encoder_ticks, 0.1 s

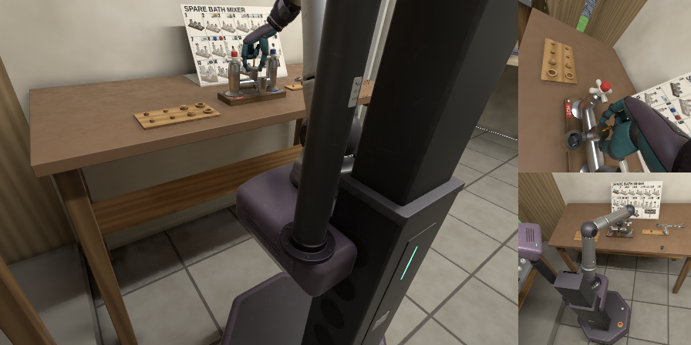R joints 16 25 -18 81 46 75 -95, 544 -137 943, 0 0 -100, 64 77 0, 12, tips 7 29 124, 22 67 125, 7 45 69, -9 41 63, -22 40 57. Torso joints 512. Base. Camera -275 412 1151, 68 -50 -53, -56 -83 5
2235,2334,1846,2972,2576,2900,963,12,7,29,124,22,67,125,7,45,69,-9,41,63,-22,40,57,512,0,0,2048

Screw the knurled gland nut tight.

2235,2333,1845,2972,2575,2899,964,0,17,38,121,16,57,122,7,45,68,-9,41,63,-21,40,57,512,0,0,2048
